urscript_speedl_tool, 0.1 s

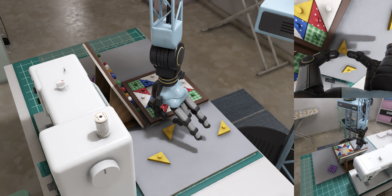R 69 796 718, 7 100 -4, 83 -8 -56, 20, tips 0 -23 158, 30 125 157, 0 21 160, -30 124 157. Camera 863, -1 69 72, 100 2 0

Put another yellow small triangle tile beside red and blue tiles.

speedl(in_tool([-0.021, 0.016, 0.060, -0.02, -0.04, -0.22]), a=5)
rq_move(220)
set_thumb([0.000, 0.000, 0.000])
set_index([0.000, 0.000, 0.000])
set_middle([0.000, 0.000, 0.000])
set_ring([0.000, 0.000, 0.000])
